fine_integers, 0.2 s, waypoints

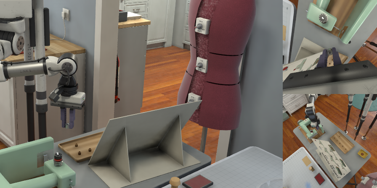R 697 126 219, 0 0 -100, -57 -82 0, 17. Base. Camera 2052 -250 901, -84 41 -37, 41 91 7
69657,12648,21918,-29943,9423,73,1704,0,0,0

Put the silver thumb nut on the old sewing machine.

73557,9971,22368,-29935,9435,-3,1338,4,0,0
